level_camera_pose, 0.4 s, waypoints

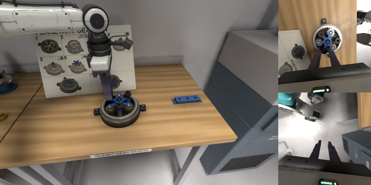R 376 305 13, 0 100 0, 28 0 96, 30. L -116 336 391, 0 100 0, 9 0 -100, 33. Base. Head 22 40. Camera 1272, 0 65 76, 100 0 0
R594576253500600500528500596030 L471584348500600500509500400033 B500500500 E500500

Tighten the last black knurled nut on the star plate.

R594576253500600500529500596030 L471584348500600500479500402000
